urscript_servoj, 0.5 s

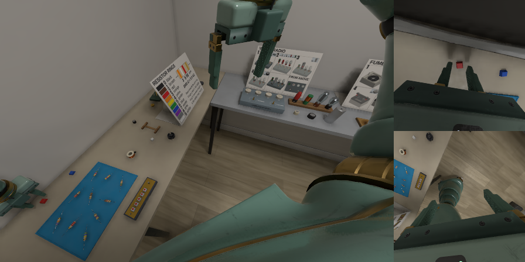R joints 130 54 -88 118 -107 135 -161, 341 -230 462, 0 0 -100, 0 -100 0, 110. L joints 77 59 -105 70 99 -63 78, 497 497 38, 12 11 -99, 69 -72 0, 34. Torso joints 376. Base. Camera 123 -32 608, 58 -26 -77, -41 -91 0
servoj([2.2671, 0.9388, -1.5291, 2.0588, -1.8653, 2.3549, -2.8079]) # right
rq_move(0) # right
servoj([1.3523, 1.0350, -1.8285, 1.2248, 1.7316, -1.0966, 1.3561]) # left
rq_move(176) # left
set_torso([0.376])
set_base([0.000, 0.000, 0.0000])

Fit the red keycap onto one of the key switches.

servoj([2.2686, 0.9383, -1.5284, 2.0585, -1.8646, 2.3563, -2.8079]) # right
servoj([1.3348, 0.9438, -1.8708, 1.0792, 1.8227, -1.1020, 1.5964]) # left
rq_move(204) # left
